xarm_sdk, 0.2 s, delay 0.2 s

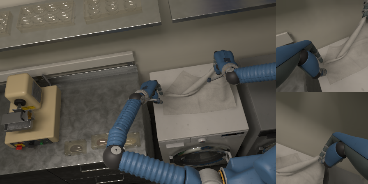R 745 94 310, 27 5 -96, 96 -12 26, 0, tips 27 61 196, 30 87 198, 11 72 101, -19 69 90. L 678 461 158, -3 -33 -94, -99 13 -1, 20, tips 26 -43 198, 28 -107 200, 11 -71 119, -18 -65 106. Camera -227 442 1847, 50 8 -86, -9 -99 -14
right.set_servo_cartesian([744.6, 94.3, 310.3, 164.8, -4.4, 84.3])
right.set_gripper_position(0)
right.move_thumb(27.2, 61.4, 196.1)
right.move_index(30.4, 87.2, 197.9)
right.move_middle(11.0, 72.3, 101.5)
right.move_ring(-18.5, 69.3, 90.0)
left.set_servo_cartesian([677.6, 461.4, 158.4, -179.2, -19.4, -97.9])
left.set_gripper_position(108)
left.move_thumb(26.2, -43.3, 197.8)
left.move_index(27.9, -106.9, 200.0)
left.move_middle(11.1, -70.6, 119.1)
left.move_ring(-18.4, -64.9, 106.2)

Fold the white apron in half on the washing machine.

right.set_servo_cartesian([712.4, 105.7, 394.6, 161.2, -7.2, 91.9])
right.move_thumb(27.4, 64.3, 195.3)
right.move_index(30.4, 85.6, 197.8)
right.move_middle(10.9, 71.9, 100.6)
right.move_ring(-18.5, 69.4, 90.0)
left.set_servo_cartesian([644.1, 445.9, 180.5, -179.7, -27.8, -98.5])
left.set_gripper_position(111)
left.move_thumb(26.1, -42.8, 198.2)
left.move_index(27.8, -107.2, 200.3)
left.move_middle(11.0, -70.5, 119.1)
left.move_ring(-18.4, -64.9, 106.4)
